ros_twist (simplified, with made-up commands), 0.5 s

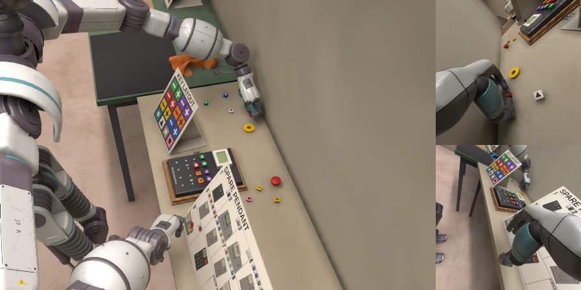R 310 -293 877, 4 5 -100, 58 81 6, 70, tips 21 13 153, 30 103 155, 6 104 155. L 756 274 786, 19 -17 -97, -10 98 -19, 12, tips 24 -35 134, 26 -81 135, 8 -55 93. Base. Camera 275 -1005 2094, 17 65 -74, 97 -24 1

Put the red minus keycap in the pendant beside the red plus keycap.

right_twist: {linear: {x: 0.000, y: 0.000, z: 0.000}, angular: {x: 0.00, y: 0.00, z: 0.00}}
right_gripper: {position: 0.070}
right_thumb: {thumb_x: 0.000, thumb_y: 0.000, thumb_z: 0.000}
right_index: {index_x: 0.000, index_y: 0.000, index_z: 0.000}
right_middle: {middle_x: 0.000, middle_y: 0.000, middle_z: 0.000}
left_twist: {linear: {x: 0.000, y: -0.001, z: -0.002}, angular: {x: 0.00, y: 0.00, z: 0.00}}
left_gripper: {position: 0.006}
left_thumb: {thumb_x: 0.000, thumb_y: -0.008, thumb_z: -0.001}
left_index: {index_x: 0.000, index_y: 0.010, index_z: 0.000}
left_middle: {middle_x: 0.000, middle_y: 0.000, middle_z: 0.000}
cmd_vel: {linear: {x: 0.000, y: 0.000}, angular: {z: 0.000}}
